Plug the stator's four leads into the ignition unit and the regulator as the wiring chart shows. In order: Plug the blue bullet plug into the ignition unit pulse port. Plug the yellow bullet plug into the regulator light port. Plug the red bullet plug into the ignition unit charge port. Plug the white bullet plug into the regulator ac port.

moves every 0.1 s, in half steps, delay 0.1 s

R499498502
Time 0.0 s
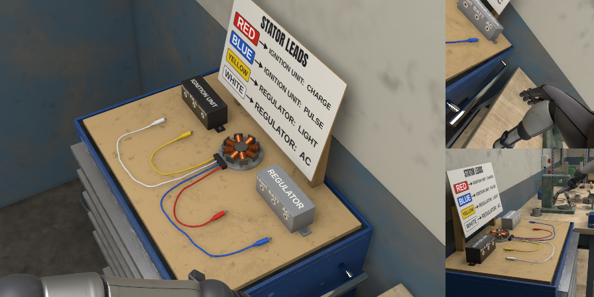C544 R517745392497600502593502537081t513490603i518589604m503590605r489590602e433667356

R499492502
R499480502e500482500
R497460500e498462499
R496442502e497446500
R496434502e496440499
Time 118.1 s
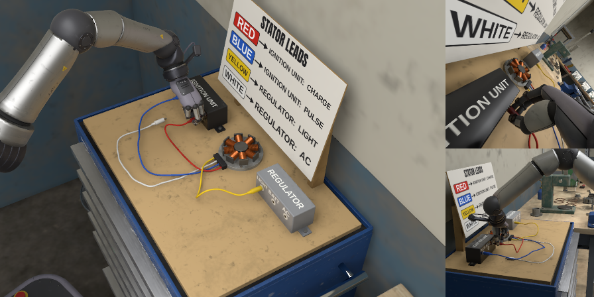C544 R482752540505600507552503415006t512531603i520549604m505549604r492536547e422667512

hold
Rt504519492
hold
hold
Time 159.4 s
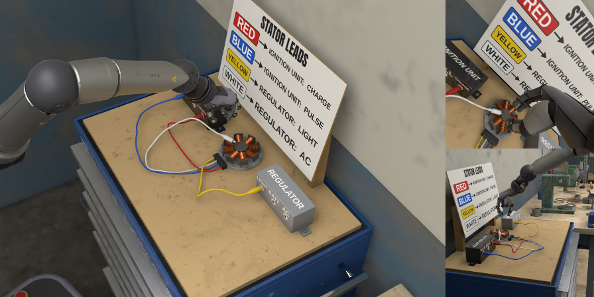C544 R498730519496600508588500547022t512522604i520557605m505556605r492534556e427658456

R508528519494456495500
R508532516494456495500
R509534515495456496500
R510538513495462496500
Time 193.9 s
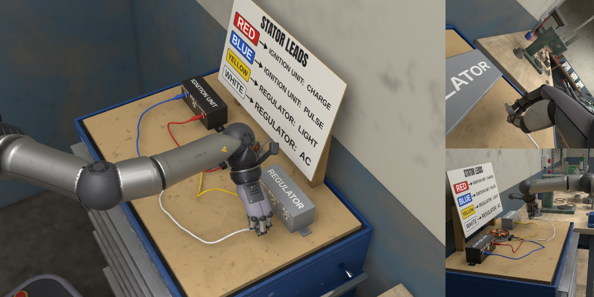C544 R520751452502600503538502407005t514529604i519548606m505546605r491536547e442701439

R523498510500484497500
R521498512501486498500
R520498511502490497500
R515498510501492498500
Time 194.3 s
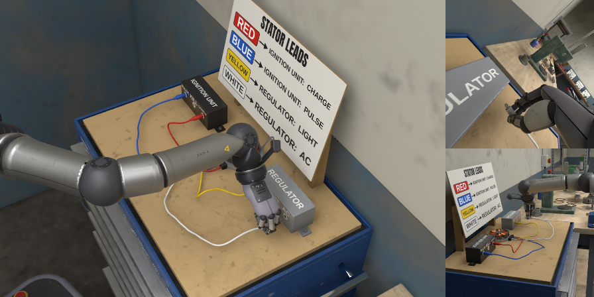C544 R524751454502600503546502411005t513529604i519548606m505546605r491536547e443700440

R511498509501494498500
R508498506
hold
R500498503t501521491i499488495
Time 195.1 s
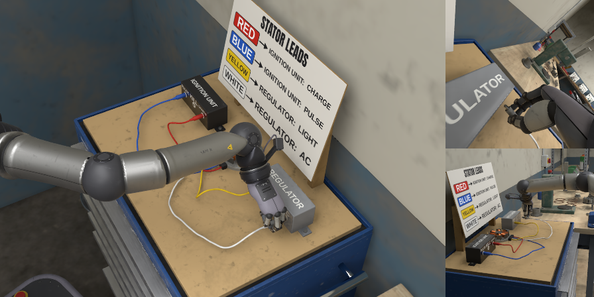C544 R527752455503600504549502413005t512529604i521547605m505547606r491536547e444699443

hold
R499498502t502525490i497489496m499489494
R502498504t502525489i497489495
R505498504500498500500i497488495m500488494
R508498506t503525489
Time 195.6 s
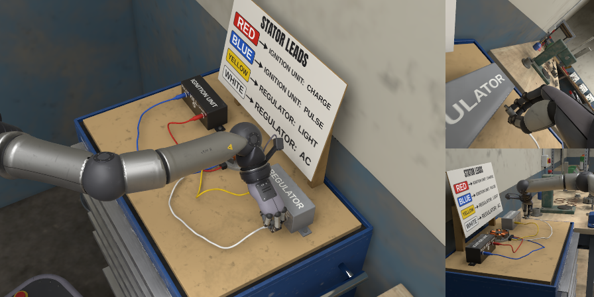C544 R527752455503600504549502413005t511529604i521547606m503547606r491536547e444699443

R507498508
R505498507498498499500i497489495m498487492
R503498505
hold
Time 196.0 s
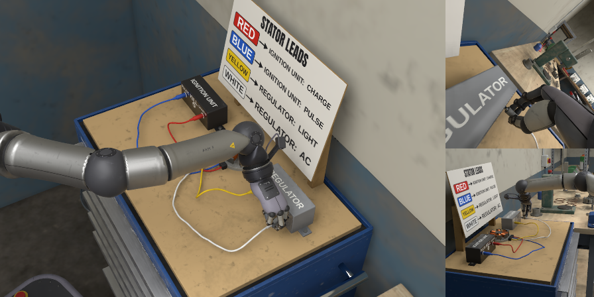C544 R528752456503600504550502413005t511529604i521546605m507547606r491536547e445698445

hold
Rt505525489i496490496m500487493
hold
hold
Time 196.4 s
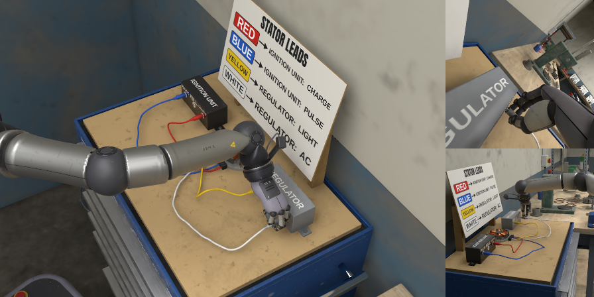C544 R529752457503600503550501414005t510529604i521546605m505547606r491536547e445698445

R499496502500502500500
R499496502500504500500t505525489i498489495m496486492
R499496502500508500500
R497498500500510500500
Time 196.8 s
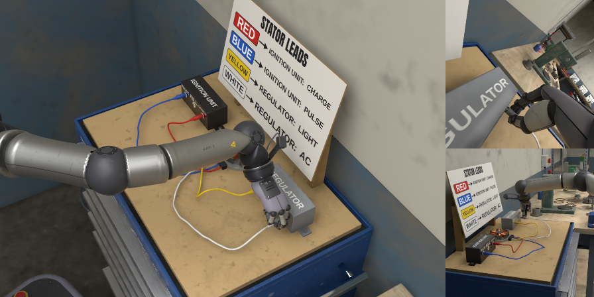C544 R529751457503600503550501413005t511529604i520546605m508547605r491536547e445698446

R497498500500512500500t505525489m499487493
R497498500500512500500
R497498500500510500500
R499498502500508500500
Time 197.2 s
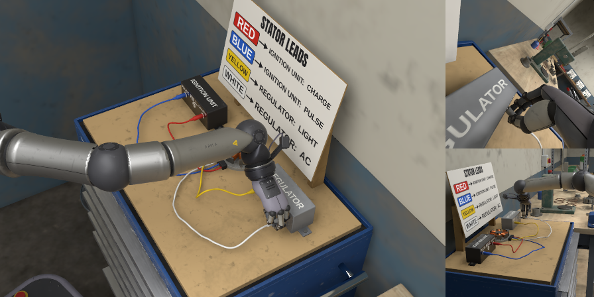C544 R529751456503600503544502410005t512529604i520546605m506547605r491536547e446697448

R497498500500506500500
R499498502500506500500
hold
hold
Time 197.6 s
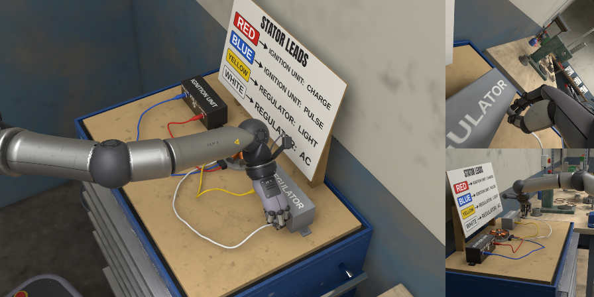C544 R529752456503600503541502409005t512529604i521546605m507547605r491536547e447697449

hold
hold
R496498502
hold
R498498503
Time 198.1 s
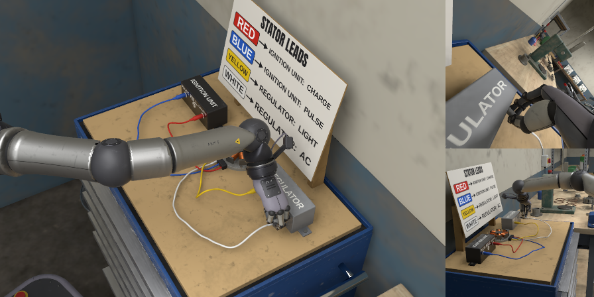C544 R529752456503600503540502408005t512529604i521546605m507547605r491536547e447697450

R500498503t502517492i498491496m498493496
R502498504
Rt499497503i500499501m500501502r500497508
hold
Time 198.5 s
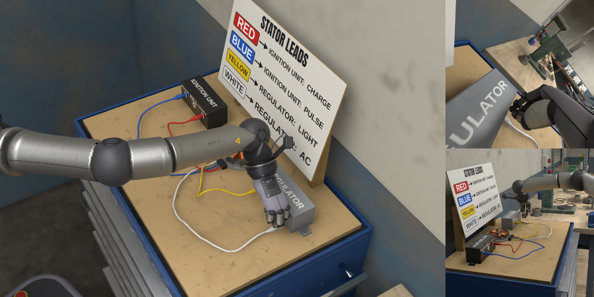C544 R529752457503600503540502408000t513542600i521542604m503539602r491536547e447697450

R499498502t500494504i499501501m502504503
Rt500503499i497495498m501500500r500500502
Rt500503499r500500497
Rt500498500i499496499m500501500r500500497
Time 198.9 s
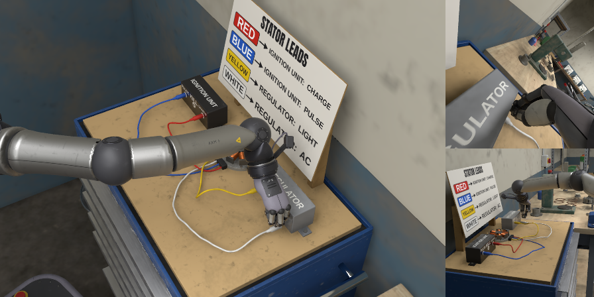C544 R529752457503600503540502408000t513541603i520544606m505540604r491533555e447697451

Rt499495501i500499500m500504502r500500499
R496500502500498500500t499488501i501505500m500510502r500500501
R496502502501494498500t499483502i501509500m500514502r500500503
R495504503501492498500t499482502i500512500m500514502
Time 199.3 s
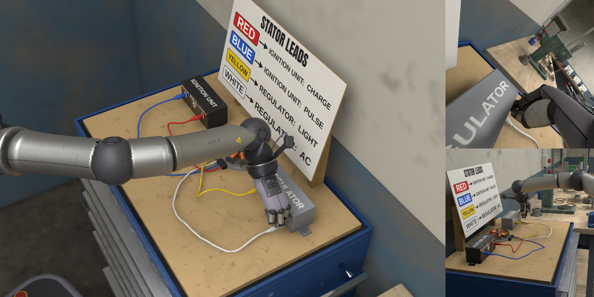C544 R529752457503600503540502408000t513537603i521545606m505544604r491533553e447697451

R495504503501492498500m500509501
R495506503501492498500t500495500i499505500m500504500
R496508502
R497510500500494500500t500500501
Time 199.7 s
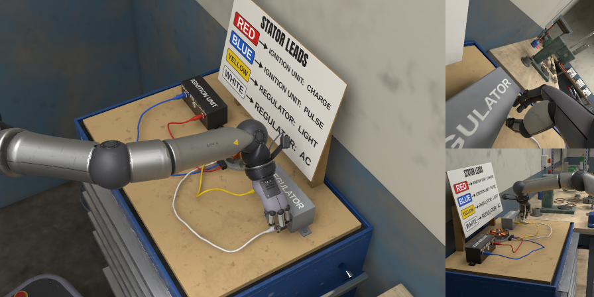C544 R529753458504600504544502410021t512523604i521556606m505556606r491533555e446697449

R497510500500494500500
R497510500
R497508500t500501500
R499508502
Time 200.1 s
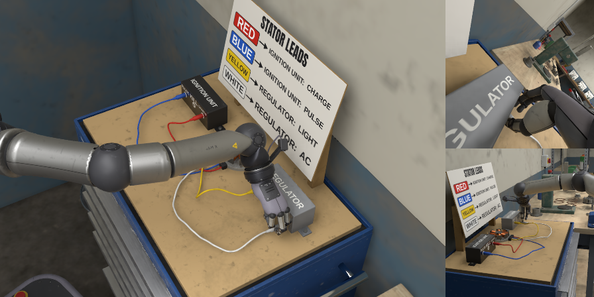C544 R529755458504600504547502412021t512522605i520556606m505556605r491533555e446698448

R499508502
R499508502
R497508500
R497506500
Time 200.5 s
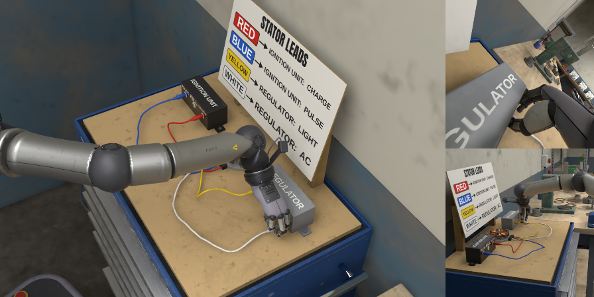C544 R529756458504600504547502412020t513523605i520556606m505556605r491533555e446698448

R496504502
hold
R497500500
hold
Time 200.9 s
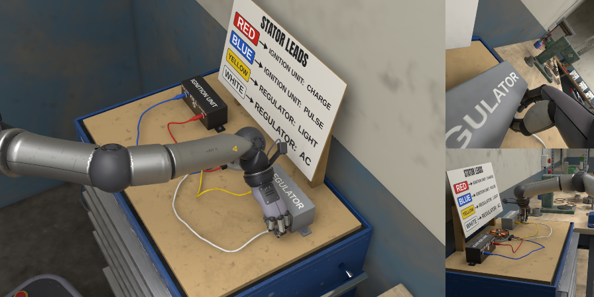C544 R529757458504600504547502412020t513523605i520556606m505556605r491533555e446699448

hold
R497500500t500502500i499498500m500499500
R499506502t500507498i499496499m500497499r500500499
R499512502t500501500i500498500m501498500r500500501
R499512502
R497510500r500500501
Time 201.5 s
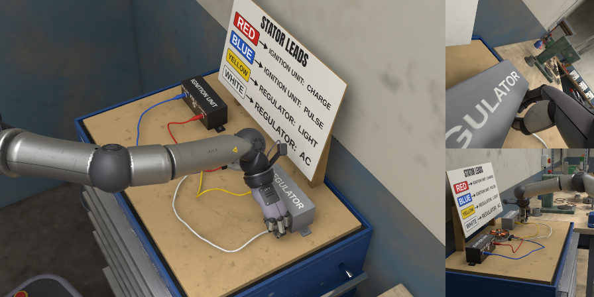C544 R529758458504600504547502412014t513527604i520553605m505554605r491533555e446699448

R497510500
hold
R499508502i500501500m499500500
hold
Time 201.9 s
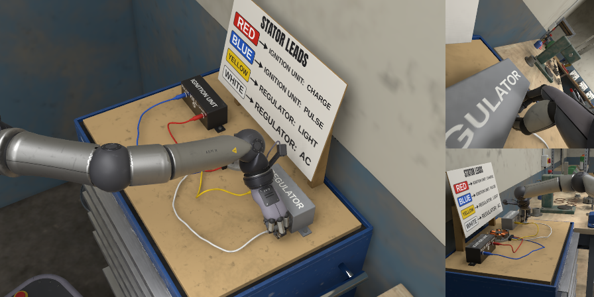C544 R529759458504600504547502412015t513526604i520553605m506554605r491533556e447699448

R499506502t500498500
Rt500497500m500500501
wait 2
Rt500499501i500499500m500499501
Rt500503500i500495500m500496500
Rt500504500
R497508500t500505500i500495500m500495500
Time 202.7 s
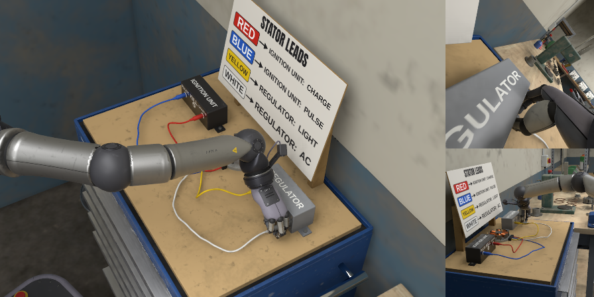C544 R529759458504600504547502412013t513525605i520551605m505552605r491533556e447699448

R497508500t500505500i500495500m500496500
Rt500501500i500495500m500496500
R498508499t501506498i499497499m500498499
Rt501515495i498494497m500495497r500500498
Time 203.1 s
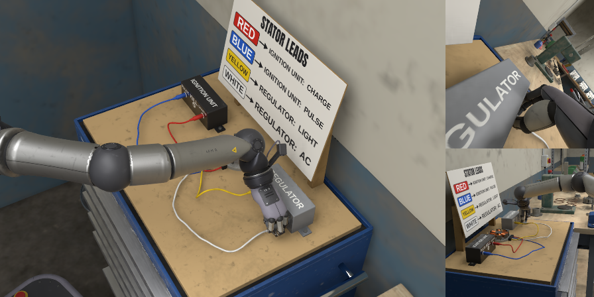C544 R529759458504600505547502412009t513526605i520547606m505548605r491533556e447699448

Rt502524490i498491495m500492495
Rt503524490r500500497
Ri498490496m499491496
Rr500500498
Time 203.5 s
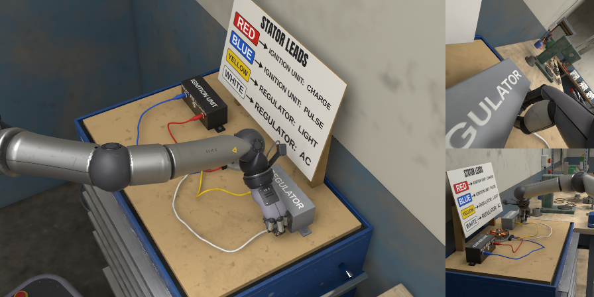C544 R529759458504600505547502412006t513529604i520547605m506548604r491533553e447699448

Rt502522491r500500498
R498508499r500500498
hold
Rt503522491r500500498
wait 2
Rr500501498
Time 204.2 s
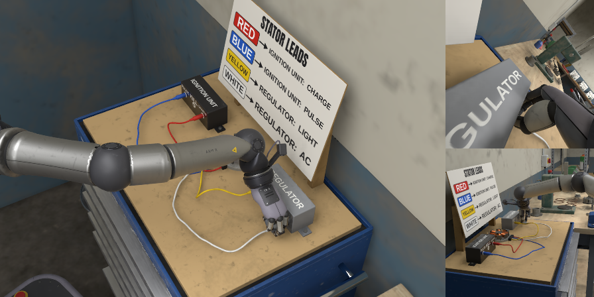C544 R529759458504600505547502412006t512529604i520547605m505547605r491533549e447699448

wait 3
R498500499t503521492r500501499
R497502498t502520492i498491496m500492496
R494498495t502519493r500501499
R491494495t502518493r500501499
